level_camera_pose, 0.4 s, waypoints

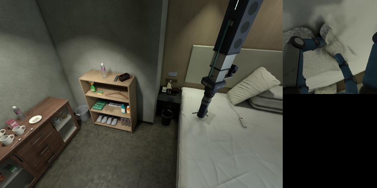R 944 1504 1456, 11 91 39, 23 -41 88, 40, tips 0 -28 146, 113 0 130, 0 28 147, -113 0 131. Base. Camera 1529, 0 60 80, 100 0 0
R736876614511591539523459588040t500500500i500500500m500500500r500500500 B500500500

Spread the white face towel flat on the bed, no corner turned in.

R734876612511591539523459588040t500499501i502500499r497500498
